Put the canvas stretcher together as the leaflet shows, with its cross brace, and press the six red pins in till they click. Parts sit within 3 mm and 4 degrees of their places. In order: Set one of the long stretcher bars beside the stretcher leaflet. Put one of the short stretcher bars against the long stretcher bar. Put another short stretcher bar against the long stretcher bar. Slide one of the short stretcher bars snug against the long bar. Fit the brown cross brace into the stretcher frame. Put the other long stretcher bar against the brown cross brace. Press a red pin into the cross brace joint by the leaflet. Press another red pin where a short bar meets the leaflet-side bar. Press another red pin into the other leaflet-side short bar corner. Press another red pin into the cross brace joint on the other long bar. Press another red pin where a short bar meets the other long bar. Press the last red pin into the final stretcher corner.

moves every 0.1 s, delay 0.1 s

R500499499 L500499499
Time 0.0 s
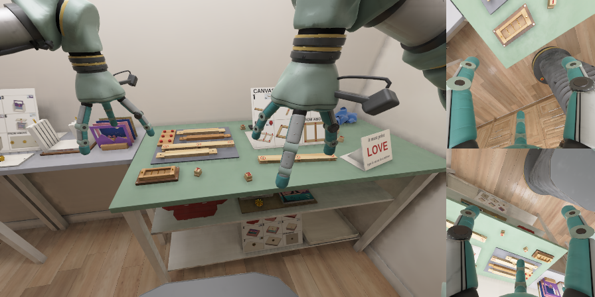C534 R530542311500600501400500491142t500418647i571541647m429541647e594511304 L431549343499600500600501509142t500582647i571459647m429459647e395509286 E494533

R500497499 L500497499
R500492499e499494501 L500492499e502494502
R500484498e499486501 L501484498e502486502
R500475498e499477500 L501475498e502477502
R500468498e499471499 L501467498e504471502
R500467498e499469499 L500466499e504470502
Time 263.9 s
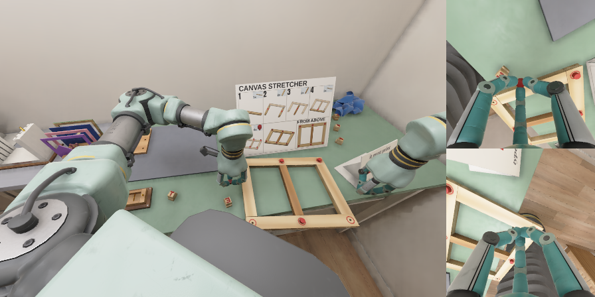C548 R608614309499600500501500400000t500494646i504503647m495502647e634545244 L506620321500600499487501599010t500513646i512493646m490494646e441566347 E527548

Li483511489m514508492
hold
hold
hold
hold
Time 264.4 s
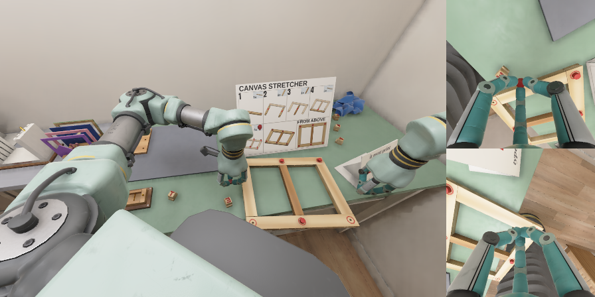C548 R608614309498600500501500400000t500494646i504503647m495502647e633545244 L506620321500600499487501599010t500513646i512493646m490494646e441566347 E527548

R492499509502501502500 L504500490
R484501521504503505500 L511501480500501500500
R471503538506505508500 L519502466
R460505550508507511500 L524502458500502500500
R454506560510508513500 L525503456500502500500
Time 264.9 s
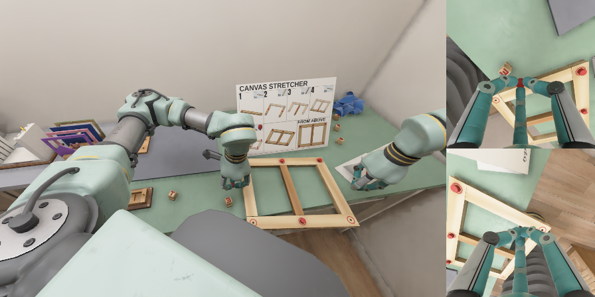C548 R605615315495600503498503400000t500494646i504503647m495502647e632547248 L509620317500600499487500599010t500513646i512493646m490494646e446567348 E527548

R452508564510508515500 L523503460500502500500
R452511565510508515500 L520504464500502500500
R453515564510508514500 L519503467
R458525557509507512500 L518503468
R465533548507506510500 L518503469500502500500
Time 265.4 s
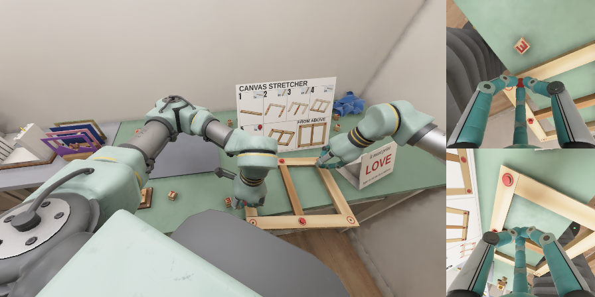C548 R587619339477596516486513402000t500494646i504503647m495502647e622557263 L518622302499600500490500599010t500513646i512493646m490494646e465571346 E527548

R475536533 L516505472
R484534520 L514506476
R491527509 L509504484
R495520503 L505502491
R498512501501500500500 L501500496
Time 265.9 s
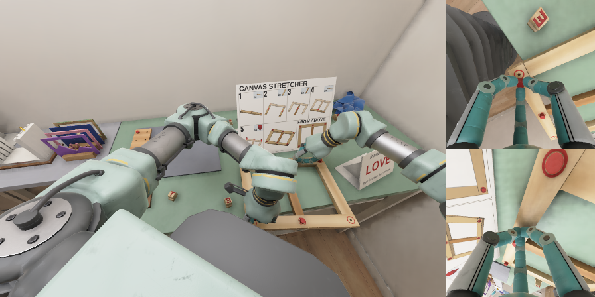C548 R576632353470593523480517404000t500494646i504503647m495502647e612568272 L524624292499600500491500600010t500513646i512493646m490494646e478574342 E527548

hold
hold
hold
hold
hold
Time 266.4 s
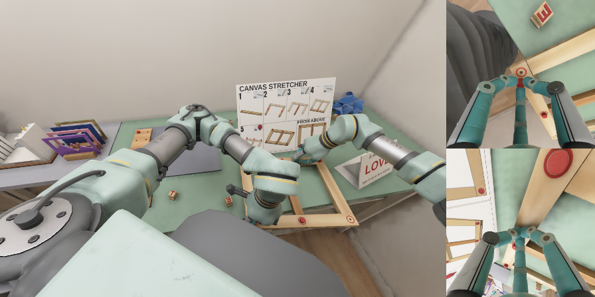C548 R577633355469592524480519404000t500494646i504503646m494502647e612569274 L525624291499600500491500600010t500513646i512493646m490494646e479575343 E527548

R498508499
L499499501
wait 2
L497503502
L495506503
L495509503
L496508502
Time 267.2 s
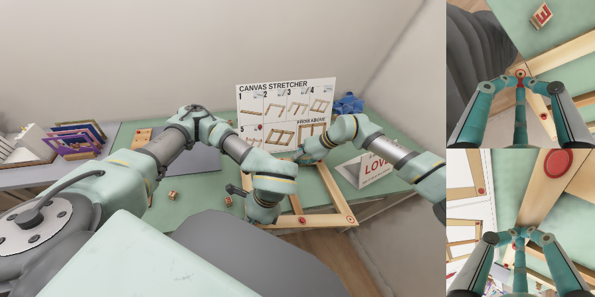C548 R577633355469592524480518404000t500494646i504503646m494502647e612569273 L525626292499600500491500600010t500513646i512493646m490494646e478575343 E527548

L498507502
L499505501
L499504501
hold
hold
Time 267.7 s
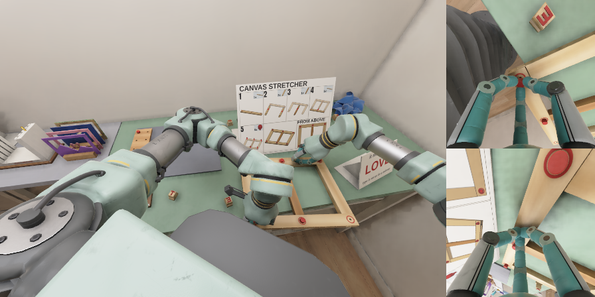C548 R577633355469592524480518404000t500494646i504503646m494502647e612569273 L524628293499600500491500600010t500513646i512493646m490494646e476577343 E527548

hold
L500499500
hold
L500499499
L499499498
L499499497
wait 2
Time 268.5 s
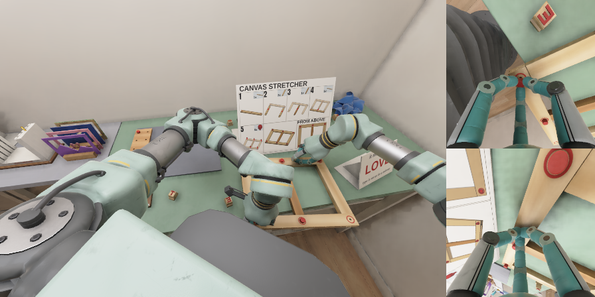C548 R577633355469592524480518404000t500494646i504503646m494502647e612569273 L524628292499600500491500600010t500513646i512493646m490494646e476577343 E527548

hold
hold
L499500500499500499500
L498501499
L498502499
L499503499
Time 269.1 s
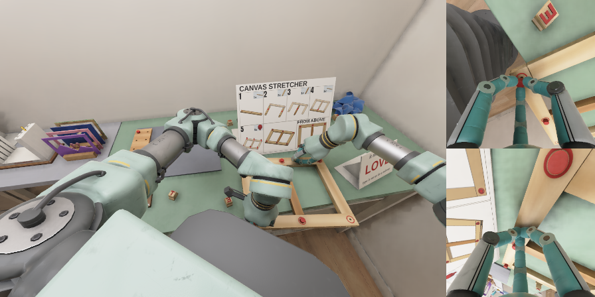C548 R577633355469592524480518404000t500494646i504503646m494502647e612569273 L524629292500600499491501600010t500513646i512493646m490494646e476578343 E527548

L500503499
L500503500
L500503500
hold
L499501500t501488494i482511488m514508492
